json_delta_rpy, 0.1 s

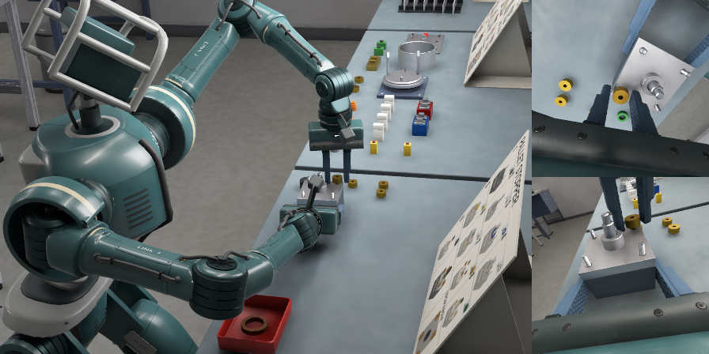R 398 218 28, -4 96 -29, 100 5 0, 84. L 426 282 73, -1 0 -100, -97 -26 1, 28. Base. Camera 798 -1342 943, -28 84 -46, 96 28 -7

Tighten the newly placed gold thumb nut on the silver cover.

{"right": {"grip": 0.67}, "left": {"position": {"x": -0.4, "y": 0.1, "z": -0.5}, "rotation": {"roll": -0.4, "pitch": 0.3, "yaw": 0.2}, "grip": 0.00}}
